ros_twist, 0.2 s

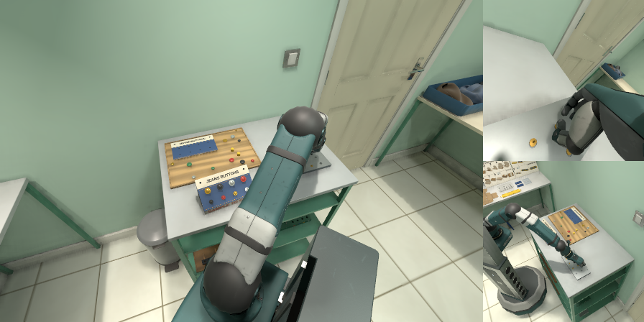R 69 -683 33, 12 -3 -99, -18 -98 0, 3, tips 18 34 106, 19 60 108, 7 43 74. Base. Head -60 46. Camera -20 103 748, 35 -60 -72, -87 -50 0

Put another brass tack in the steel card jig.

twist: {linear: {x: 0.138, y: -0.010, z: 0.058}, angular: {x: -0.01, y: -0.01, z: 0.21}}
gripper: {position: 0.000}
thumb: {thumb_x: 0.000, thumb_y: 0.020, thumb_z: 0.000}
index: {index_x: -0.001, index_y: -0.021, index_z: 0.000}
middle: {middle_x: -0.005, middle_y: 0.000, middle_z: 0.005}
cmd_vel: {linear: {x: 0.000, y: 0.000}, angular: {z: 0.00}}
head: {pan: 0.00, tilt: 0.00}
